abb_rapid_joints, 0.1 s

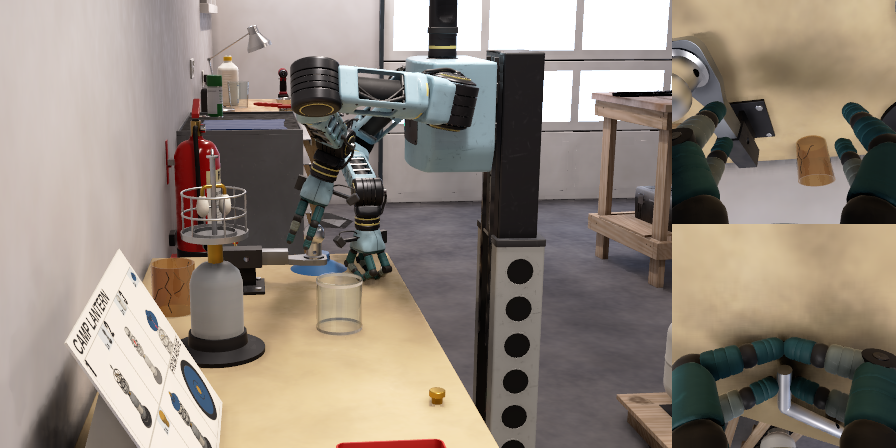R joints 45 44 -105 130 -146 79 -25, 202 -114 -6, -1 0 -100, 51 -86 0, 0, tips 19 -7 109, 19 7 109, -19 13 109, -19 -12 109. L joints 101 23 -118 130 -119 70 -162, 358 42 151, 34 -3 -94, 10 99 0, 99, tips 19 58 131, 19 -57 131, -19 -57 132, -19 57 131. Torso joints 724. Base. Camera 369 1998 614, -4 -97 -22, -100 4 0
T_ROB_R: MoveAbsJ [44.6,44.2,-105.2,129.7,-145.9,79.4,-24.7], vmax, fine, tool0;
T_ROB_R: g_MoveTo 0.0;
T_ROB_R: Set_thumb [18.6,-6.7,109.2];
T_ROB_R: Set_index [18.6,7.0,109.3];
T_ROB_R: Set_middle [-18.6,12.6,108.7];
T_ROB_R: Set_ring [-18.6,-12.2,109.1];
T_ROB_L: MoveAbsJ [101.1,23.3,-118.4,130.0,-118.6,70.2,-161.9], vmax, fine, tool0;
T_ROB_L: g_MoveTo 98.8;
T_ROB_L: Set_thumb [18.7,57.5,131.2];
T_ROB_L: Set_index [18.6,-57.4,131.2];
T_ROB_L: Set_middle [-18.6,-57.3,131.5];
T_ROB_L: Set_ring [-18.6,57.5,131.1];
Set_torso [724.5];
Set_base [0.0,0.0,0.0];

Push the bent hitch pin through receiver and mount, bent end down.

T_ROB_R: MoveAbsJ [44.6,44.3,-105.2,129.8,-145.9,79.5,-24.6], vmax, fine, tool0;
T_ROB_R: Set_thumb [18.6,-5.5,108.2];
T_ROB_R: Set_index [18.6,5.4,107.9];
T_ROB_R: Set_middle [-18.6,7.5,107.8];
T_ROB_R: Set_ring [-18.6,-7.7,107.5];
T_ROB_L: g_MoveTo 98.6;
T_ROB_L: Set_thumb [18.7,56.9,131.2];
T_ROB_L: Set_index [18.6,-56.9,131.2];
T_ROB_L: Set_middle [-18.6,-57.4,131.5];
T_ROB_L: Set_ring [-18.6,57.7,131.1];
Set_base [0.1,0.0,0.0];
